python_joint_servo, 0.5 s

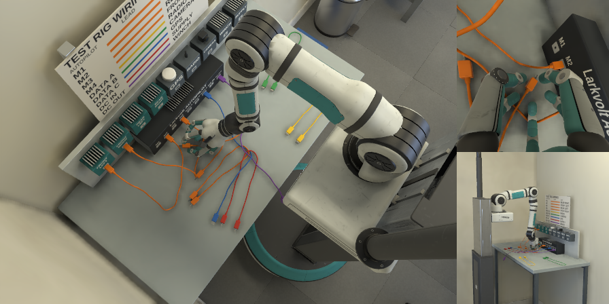R joints -5 72 115 -37 -55 102, 524 166 883, 52 54 -66, 54 -81 -23, 48, tips 0 -31 146, 29 -9 146, 18 25 146, -21 27 144, -33 -9 144. Torso joints 918. Base. Camera 192 420 2126, 16 -24 -96, -79 -61 2
arm.servo_j([-0.088, 1.263, 2.013, -0.645, -0.957, 1.778])
arm.gripper.move(0.048)
arm.move_thumb(0.000, -0.031, 0.146)
arm.move_index(0.029, -0.009, 0.146)
arm.move_middle(0.018, 0.025, 0.146)
arm.move_ring(-0.021, 0.027, 0.144)
arm.move_little(-0.033, -0.009, 0.144)
torso.move(0.918)
base.move(0.000, 0.000, 0.000)

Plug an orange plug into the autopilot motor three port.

arm.servo_j([-0.093, 1.255, 2.017, -0.643, -0.959, 1.782])
arm.gripper.move(0.055)
arm.move_ring(-0.025, 0.037, 0.149)
arm.move_little(-0.044, -0.017, 0.150)
